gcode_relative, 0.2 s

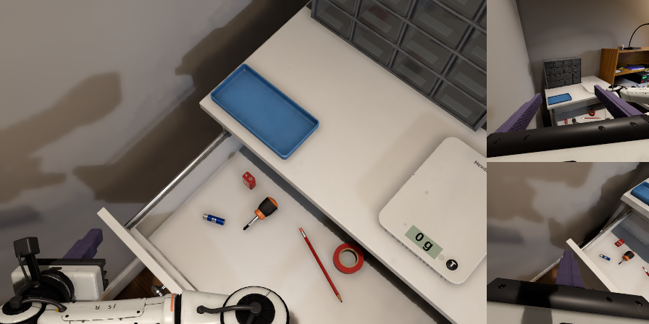R 449 -118 197, 64 -2 -77, -3 -100 0, 0. L 401 -76 529, 46 -87 -17, -87 -48 10, 128. Camera 251 -444 1019, 38 6 -92, -1 -100 -7

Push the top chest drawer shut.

T1 G91 G1 X-15.0 Y-5.4 Z-25.2 A0.0 B0.6 C-1.8 S0.0
